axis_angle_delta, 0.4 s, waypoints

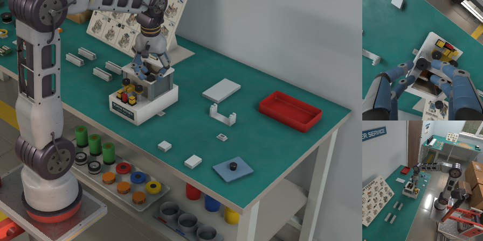R 733 -16 153, 6 4 -100, -51 86 0, 35, tips 18 -25 147, 18 25 147, -18 24 146, -18 -24 147. Base. Camera -389 -1053 1100, 62 51 -59, 64 -76 2

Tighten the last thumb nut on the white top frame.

position: -0.4 0.4 0.0; rotation: 0.00 0.00 1.00 19.4; gripper: 3.4; thumb: 0.0 0.0 0.0; index: 0.0 0.0 0.0; middle: 0.0 0.0 0.0; ring: 0.0 0.0 0.0
base: 0.0 0.0 0.0
